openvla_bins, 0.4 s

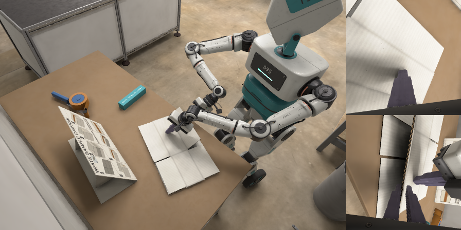R 66 40 1285, -71 63 30, -58 -28 -77, 13. L -26 91 1272, -47 39 79, -77 -62 -16, 0. Base. Camera 1853, 3 -63 -78

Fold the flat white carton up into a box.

128 128 128 127 127 127 0 128 128 128 128 128 128 0 128 128 128
